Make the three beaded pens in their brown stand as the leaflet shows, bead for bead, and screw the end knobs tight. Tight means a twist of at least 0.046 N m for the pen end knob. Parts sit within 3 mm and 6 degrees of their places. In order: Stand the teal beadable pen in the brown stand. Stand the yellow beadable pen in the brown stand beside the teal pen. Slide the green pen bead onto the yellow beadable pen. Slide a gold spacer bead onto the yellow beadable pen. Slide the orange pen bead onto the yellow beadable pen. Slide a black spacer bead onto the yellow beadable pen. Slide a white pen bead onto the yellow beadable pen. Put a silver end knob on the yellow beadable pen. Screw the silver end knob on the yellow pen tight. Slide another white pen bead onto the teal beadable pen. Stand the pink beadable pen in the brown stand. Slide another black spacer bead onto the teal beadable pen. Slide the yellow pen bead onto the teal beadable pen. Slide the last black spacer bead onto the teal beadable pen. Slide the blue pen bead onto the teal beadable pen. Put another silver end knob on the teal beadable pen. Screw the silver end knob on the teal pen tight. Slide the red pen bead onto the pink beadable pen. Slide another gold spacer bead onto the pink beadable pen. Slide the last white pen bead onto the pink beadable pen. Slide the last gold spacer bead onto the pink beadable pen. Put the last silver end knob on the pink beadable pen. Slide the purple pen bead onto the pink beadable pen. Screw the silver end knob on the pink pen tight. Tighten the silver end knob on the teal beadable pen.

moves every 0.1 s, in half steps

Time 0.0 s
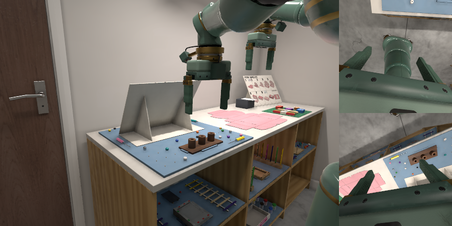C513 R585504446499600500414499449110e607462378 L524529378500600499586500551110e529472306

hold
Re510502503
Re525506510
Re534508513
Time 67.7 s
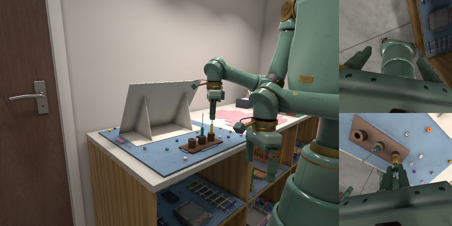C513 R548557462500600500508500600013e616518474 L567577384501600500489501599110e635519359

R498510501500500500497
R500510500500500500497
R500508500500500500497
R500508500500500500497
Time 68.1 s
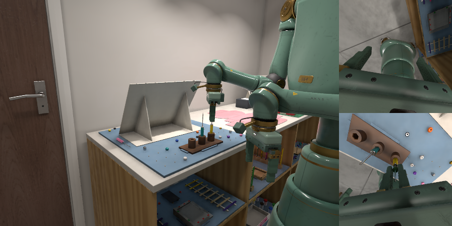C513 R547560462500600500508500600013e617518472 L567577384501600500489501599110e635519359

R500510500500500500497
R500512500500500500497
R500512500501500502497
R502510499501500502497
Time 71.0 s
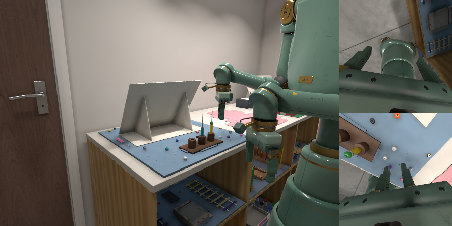C513 R563562483501600501507499600026e634520485 L567577384501600500489500599110e635519359

R531528582
R525538578
R520546574
R514546565
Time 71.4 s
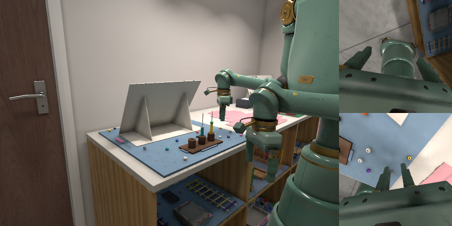C513 R569570502501600500507500600026e639519488 L567577384501600500489500599110e635519359

R511542555
R506534536e495502485
R503526520
R503520508
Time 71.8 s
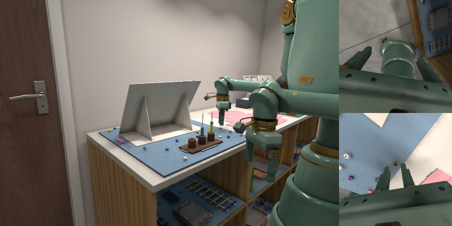C513 R571578511501600500507500600026e638520486 L567577384501600500489501599110e635519359

R503518501
R500516500
R499514498
R499508498
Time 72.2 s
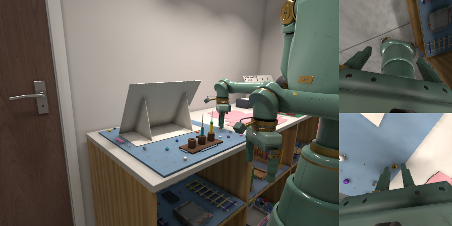C513 R571582511501600501507499600026e638520484 L567577384501600500489501599110e635519359

R500506500
hold
hold
hold
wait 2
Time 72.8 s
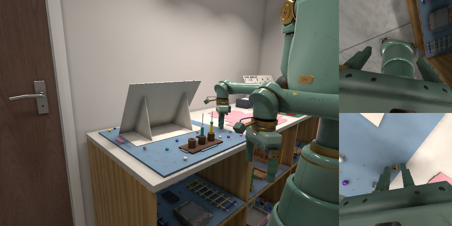C513 R571583511501600501507499600026e638520484 L567577384501600500489501599110e635519359

R499502498500500500497
R499504498500500500497
R497506499
R497504499
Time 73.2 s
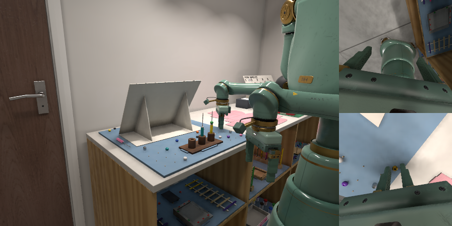C513 R571584511501600501507499600023e637520484 L567577384501600500489501599110e635519359

R499502498
hold
R502500499500500500497
hold
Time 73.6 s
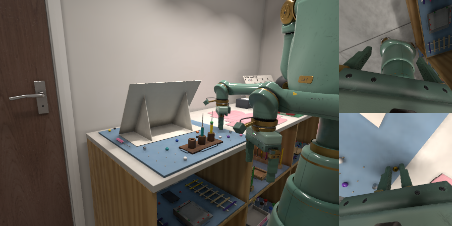C513 R571584511501600501507499600020e637520483 L567577384501600500489501599110e635519359

R500500500500500500497
hold
R500498500500500500497
hold
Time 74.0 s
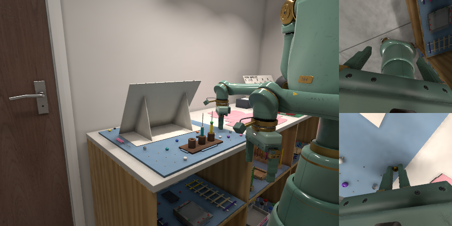C513 R571584511501600501507499600014e637520483 L567577384501600500489501599110e635519359

R502500499500500500497
hold
R500500500500500500497
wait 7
R500498500
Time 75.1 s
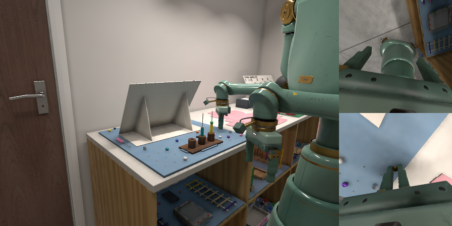C513 R571584511501600501507499600012e637520483 L567577384501600500489501599110e635519359

R499492498
R498482494
R495472487
R489460474
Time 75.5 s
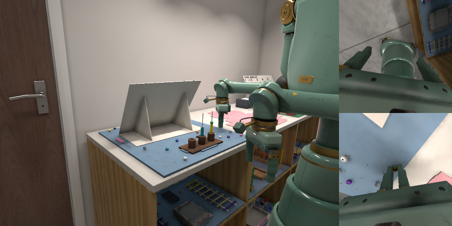C513 R570580510501600501507499600012e637520484 L567577384501600500489501599110e635519359

R480450461
R473444448
R468442439
R468438435
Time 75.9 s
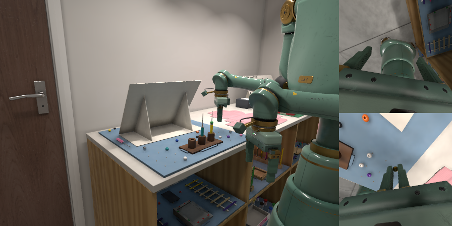C513 R565569499501600501507499600012e635520484 L567577384501600500489501599110e635519359

R469436430
R469438430
R466438429
R470440432
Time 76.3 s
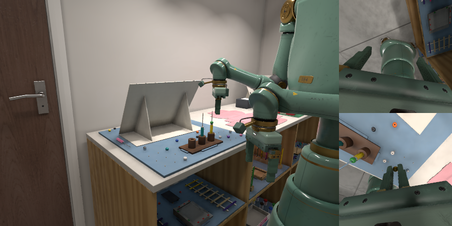C513 R558555484501600501507499600012e627519487 L567577384501600500489501599110e635519359

R470442432
R472452438498500501500
R474464445e444482522
R478476450
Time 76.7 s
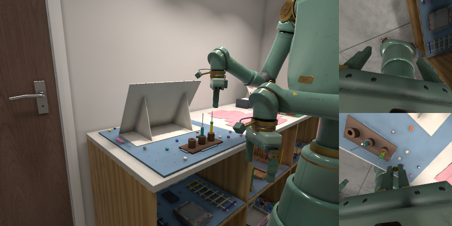C513 R552545470500600501507499600012e614516493 L567577384501600500489501599110e635519359

R481486458e460486501
R484494466
R488500477
R493502486
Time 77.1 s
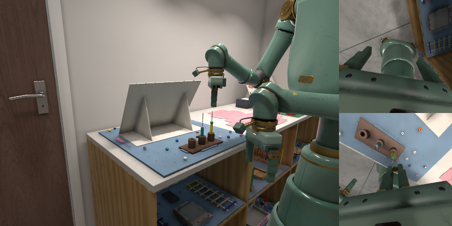C513 R548544463501600501507499600012e608514491 L567577384501600500489501599110e635519359

R495502493
hold
hold
hold
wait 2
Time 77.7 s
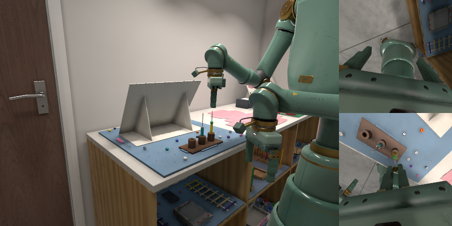C513 R548544462500600501507499600012e608514490 L567577384501600500489501599110e635519359

R499500498
R497504499
R497506499
R499506498
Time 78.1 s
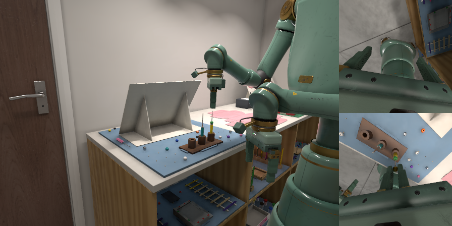C513 R547545462500600501507499600012e608515488 L567577384501600500489501599110e635519359

R499504498
R500506500
R500506500
R500506500
